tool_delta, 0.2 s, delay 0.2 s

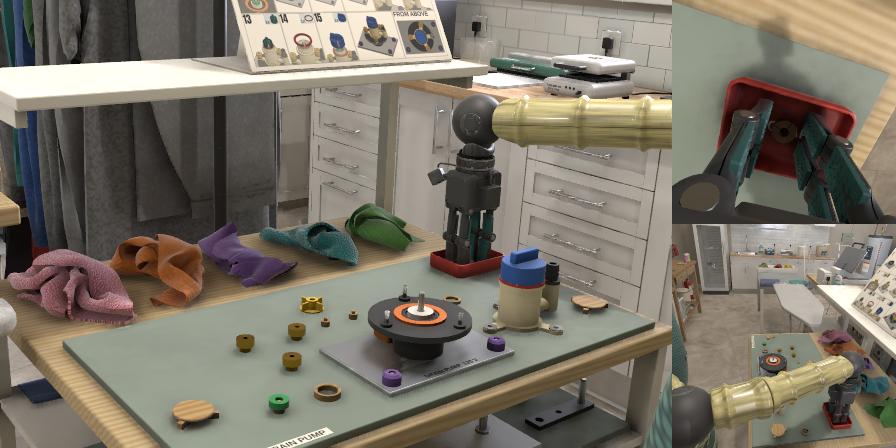R 243 497 1447, 0 100 0, 80 0 59, 35. Camera 533, 1 30 95, 100 -3 0

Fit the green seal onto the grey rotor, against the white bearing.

R500500500500500500497
